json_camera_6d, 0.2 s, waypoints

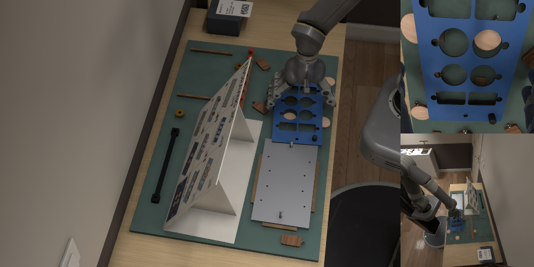R 296 -101 1877, 3 62 79, -99 -8 10, 152, tips 0 -93 176, 30 90 178, 0 91 178, -30 91 178. Base. Camera 1487, -4 -62 -78
{"arm": {"position": [0.296, -0.101, 1.877], "rotation": [-0.128, 0.784, -0.608, -0.991, -0.085, 0.100], "gripper": 0.152, "thumb": [0.000, -0.093, 0.176], "index": [0.030, 0.090, 0.178], "middle": [0.000, 0.091, 0.178], "ring": [-0.030, 0.091, 0.178]}, "base": [0.000, 0.000, 0.000]}

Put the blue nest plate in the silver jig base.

{"arm": {"position": [0.297, -0.101, 1.878], "rotation": [-0.128, 0.784, -0.608, -0.991, -0.083, 0.100], "gripper": 0.152, "thumb": [0.000, -0.093, 0.176], "index": [0.030, 0.091, 0.179], "middle": [0.000, 0.091, 0.179], "ring": [-0.030, 0.090, 0.178]}, "base": [0.000, 0.000, 0.000]}
